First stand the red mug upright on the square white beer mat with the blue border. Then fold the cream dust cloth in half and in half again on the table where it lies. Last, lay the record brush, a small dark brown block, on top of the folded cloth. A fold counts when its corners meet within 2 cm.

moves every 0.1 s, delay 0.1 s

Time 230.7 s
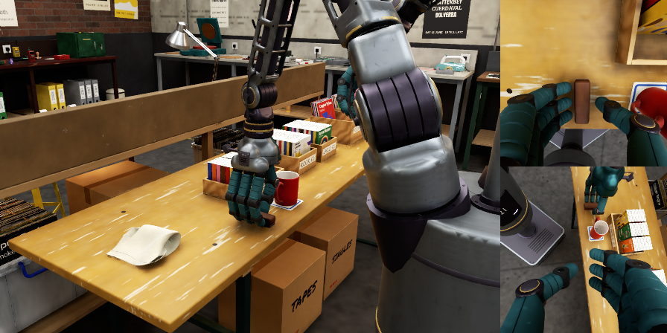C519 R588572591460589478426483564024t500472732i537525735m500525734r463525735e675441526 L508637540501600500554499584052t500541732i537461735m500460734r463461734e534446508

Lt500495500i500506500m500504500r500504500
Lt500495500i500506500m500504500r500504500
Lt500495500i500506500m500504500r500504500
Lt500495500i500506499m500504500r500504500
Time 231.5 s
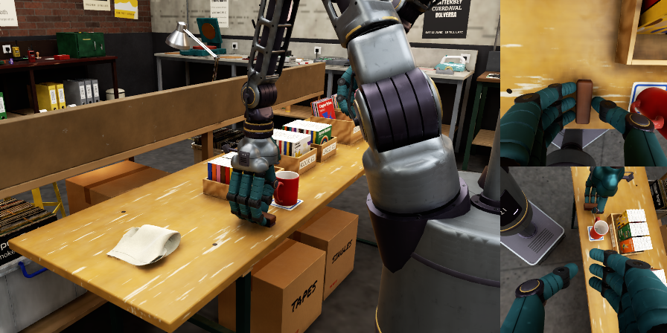C519 R588572591460589478426483564024t500472732i537525735m500525734r463525735e675441526 L507637540501600500554499584034t500532732i537473735m500469734r463469735e534446508

Lt500498499i500502499m500499500r500501500
Lt500492498i500505499m500501500r500504500
Lt500487496i500508498m500504498r500506498
Lt500485495i500508498m500506498r500507498
Lm500506498
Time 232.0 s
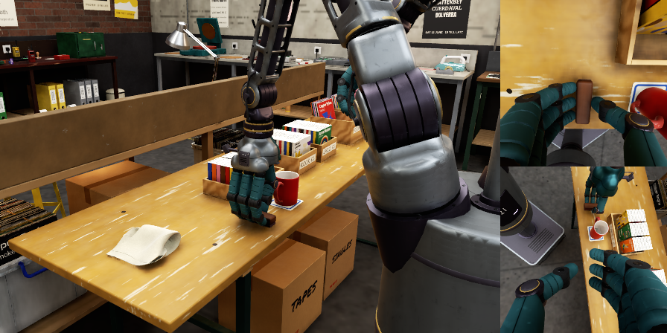C519 R588572591460589478426483564024t500472732i537525735m500525734r463525735e675441526 L507637540501600500554499584032t500531732i537473735m500471734r463469735e534446508

Li500508498r500507498
Lt500487496
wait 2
L500486498
L498473496
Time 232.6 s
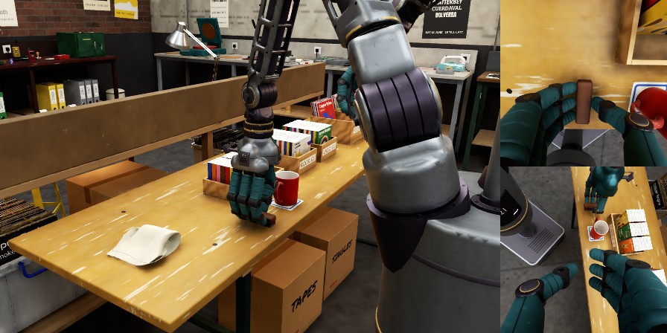C519 R588572591460589478426483564024t500472732i537525735m500525734r463525735e675441526 L507637540501600500554499584031t500530732i537473735m500471734r463469734e534446508

L495459493
L490454490
L479458484
L466468477
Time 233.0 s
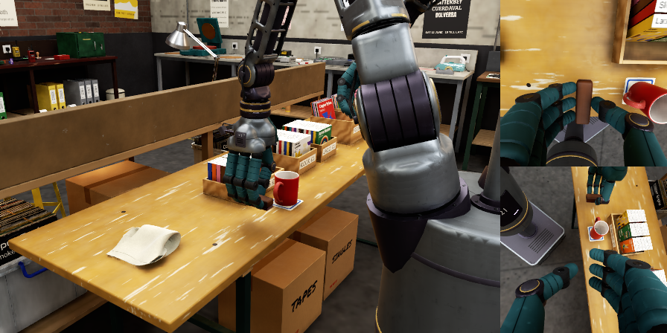C519 R588572590460589477425483564024t500472732i537525735m500525734r463525735e675441527 L504621537501600502555498584031t500530732i537473735m500471734r463469734e538437495

L456482472
L451492469
L449497469
L450497469499500501500
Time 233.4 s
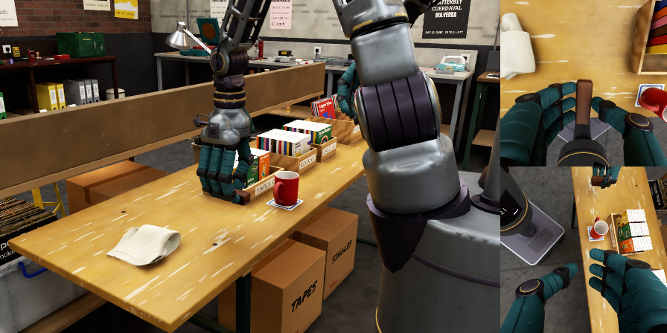C519 R588572591460589478426483564024t500472732i537525735m500525734r463525735e675441527 L486614525502600501555498584031t500530732i537473735m500471734r463469734e531434483

L451497469
L452497469499500502500
L451497469
L451497470499500502500
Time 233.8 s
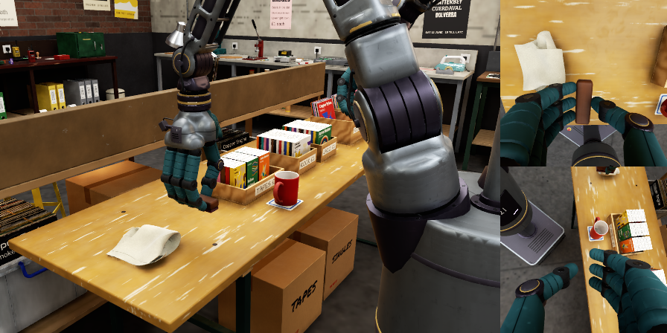C519 R588572590460589478426482564024t500472732i537525735m500525734r463525735e675441527 L465614513502600501555498583031t500530732i537473735m500471734r463469734e520436478

L452497470
L452497470
L452499469
L454502471
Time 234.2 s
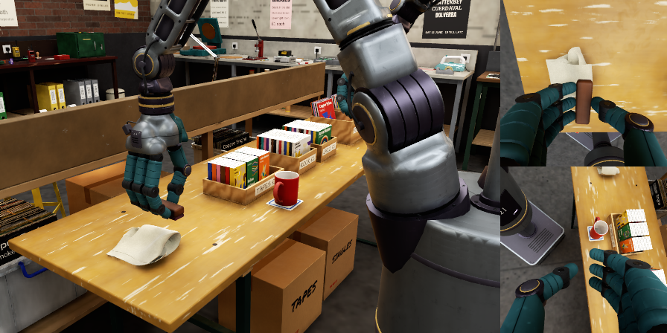C519 R588572591460589478426482564024t500472732i537525735m500525734r463525735e675441526 L444614501502600501556499583031t500530732i537473735m500471734r463469734e511440476

L464511477
L476520484
L488522492
L497518497
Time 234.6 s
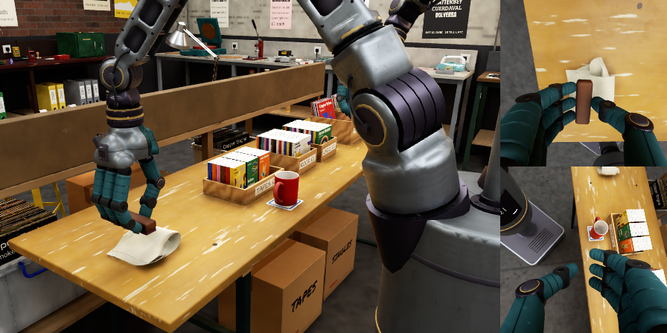C519 R588572591460589478426482564024t500472732i537525735m500525734r463525735e675441526 L430620492502600500555499583031t500530732i537473735m500471734r463469734e501447478

L502509500t500488496i500509497
hold
L502497500
L501497499
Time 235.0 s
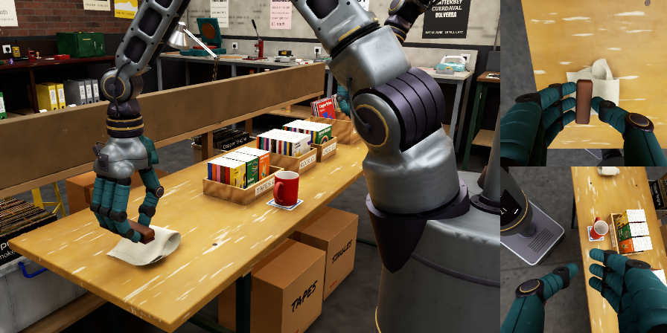C519 R588572591460589478425483564024t500472732i537525735m500525734r463525735e675441527 L430624492500600500555499583031t500530732i537473735m500471734r463469734e498450480

L501499499
L502504500500499500500
L503510501500497500500
L503513501500495500500
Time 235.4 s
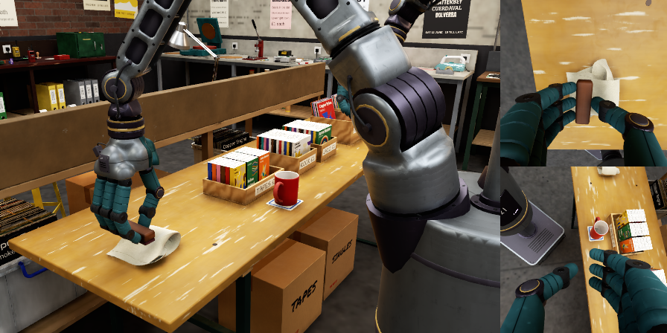C519 R588572591460589478426483564024t500472732i537525735m500525734r463525735e675441527 L430626492500600500554500584031t500530732i537473735m500471734r463469734e498450480

L503512501500495500500
L503510500
L502507499
L502506498
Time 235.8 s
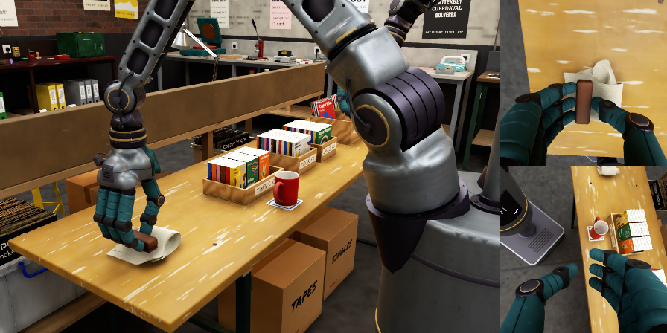C519 R588572591460589478426483564024t500472732i537525735m500525734r463525735e675441527 L430632492501600500550500587031t500530732i537473735m500471734r463469734e495454483

L502505498
L502504499
L502502499
L502501499
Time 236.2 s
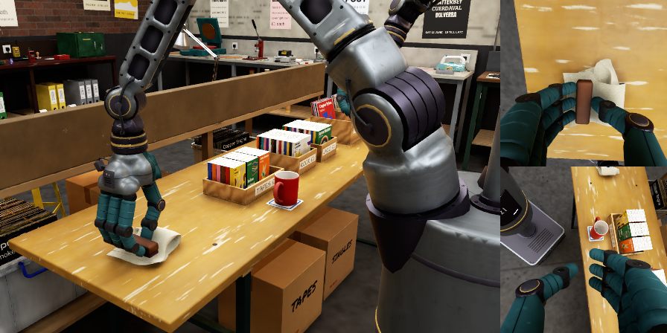C519 R588572591460589478426483564024t500472732i537525735m500525734r463525735e675441527 L431635492500600500550500587031t500530732i537473735m500471734r463469734e494455484

L502501500
L501500500
hold
hold
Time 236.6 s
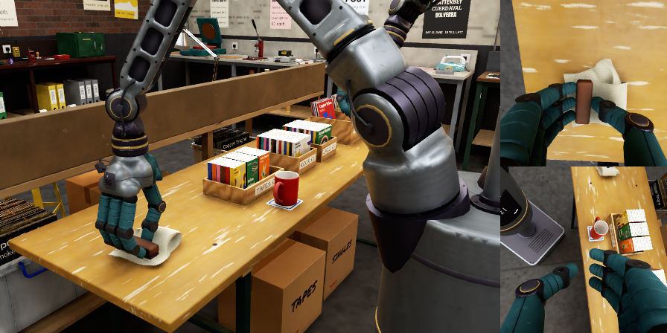C519 R588572591460589478426483564024t500472732i537525735m500525734r463525735e675441527 L431636492500600500550500587031t500530732i537473735m500471734r463469735e493456484

hold
L501498499t500489496i500507498m500504499r500506498
Lt500497498i500500499m500500499r500502499
L500498498t500505500i500494500m500495500r500497500
Lt500508501i500492500m500494501r500495500
Lt500508501i500492500m500494501
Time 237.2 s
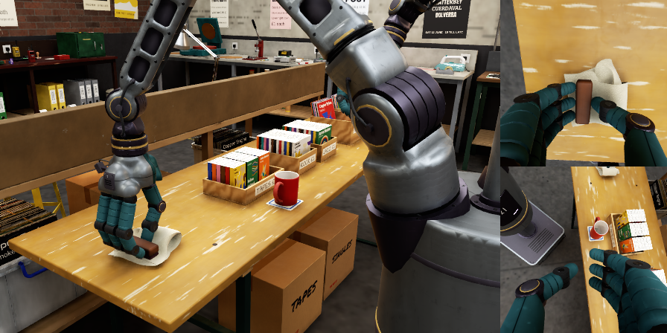C519 R588572591460589478426483564024t500472732i537525735m500525734r463525735e675441527 L431636492500600500550500587036t500533731i537470735m500468734r463467734e493456484

L501496499i500496500m500497500
L501490499t500502500m500499500
L501484499
L501476499
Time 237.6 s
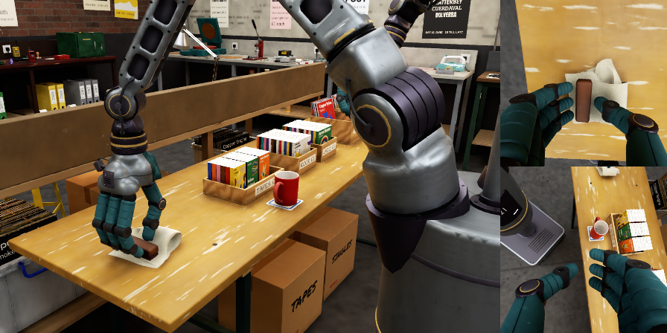C519 R588572591460589477425483564024t500472732i537525735m500525734r463525735e675441527 L431633492500600500550500587046t500539732i537464735m500464735r463464735e494455483

L500471498
L499466497
L499465494
L498469492
